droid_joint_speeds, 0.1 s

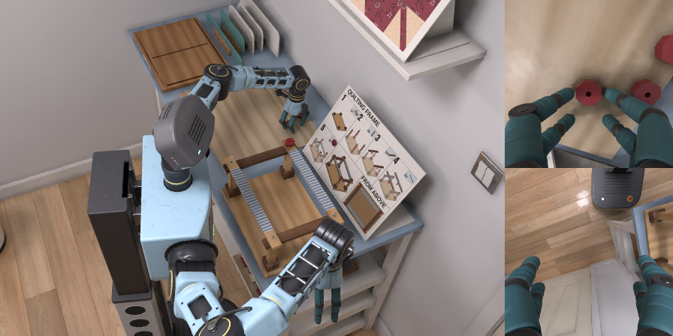R joints -12 125 34 122 128 -87 -45, 360 -250 1138, 0 0 -100, 0 100 0, 112, tips 19 -66 131, 19 66 131, -19 66 131, -19 -66 131. L joints 57 72 -70 62 87 -76 -149, 453 572 848, 0 -1 -100, 74 67 -1, 36, tips 19 27 131, 19 -25 131, -19 -25 131, -19 25 131. Torso joints 711. Base. Camera 123 -807 2259, 8 64 -76, 99 -11 1

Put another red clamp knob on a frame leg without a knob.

[0.00, 0.00, 0.00, 0.00, 0.00, 0.00, 0.00, 0.00, 0.000, 0.000, 0.000, 0.000, 0.000, 0.000, 0.000, 0.000, 0.000, 0.000, 0.000, 0.000, 0.00, -0.01, 0.00, -0.02, 0.00, 0.00, -0.01, 0.65, 0.000, 0.000, 0.000, 0.000, 0.000, 0.000, 0.000, 0.000, 0.000, 0.000, 0.000, 0.000, 0.000, 0.000, 0.000, 0.00]
